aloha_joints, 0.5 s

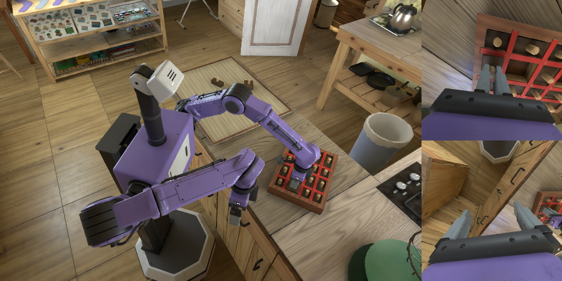R joints 170 31 41 106 4 -107 77, 392 -161 337, 0 0 -100, 0 100 0, 94. L joints 134 -11 4 76 24 -67 15, 588 146 86, 0 0 -100, 19 98 0, 14. Torso joints 759. Base. Camera 424 -542 1067, -20 63 -75, 96 30 0
[2.334, -0.192, 0.069, 1.334, 0.420, -1.162, 0.259, 0.15, 2.969, 0.541, 0.717, 1.844, 0.074, -1.864, 1.342, 1.00, 0.759, 0.000, 0.000, 0.000]

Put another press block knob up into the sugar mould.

[2.308, -0.195, 0.066, 1.337, 0.410, -1.126, 0.247, 0.09, 2.970, 0.541, 0.717, 1.845, 0.074, -1.864, 1.343, 1.00, 0.759, 0.000, 0.000, 0.000]
